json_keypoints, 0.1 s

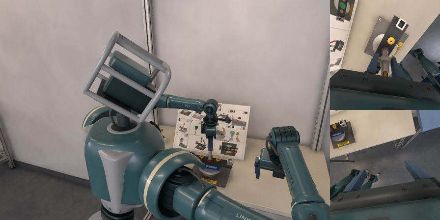R 399 -300 1104, 34 18 -92, 47 -88 1, 110. L 519 116 986, 0 0 -100, -69 -72 0, 33. Base. Camera -257 -634 1644, 52 76 -39, 81 -59 -6
{"right": {"points": [357.2, -321.1, 1214.4, 368.2, -242.4, 1103.4, 429.0, -357.3, 1104.1]}, "left": {"points": [519.5, 115.9, 1106.0, 501.0, 96.4, 986.0, 537.8, 134.6, 985.9]}, "base": [0.0, 0.0, 0.000]}

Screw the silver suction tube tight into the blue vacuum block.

{"right": {"points": [357.2, -321.2, 1214.3, 368.1, -242.5, 1103.3, 429.0, -357.4, 1104.0]}, "left": {"points": [519.1, 116.1, 1105.8, 511.9, 90.1, 985.9, 526.5, 141.2, 985.7]}}
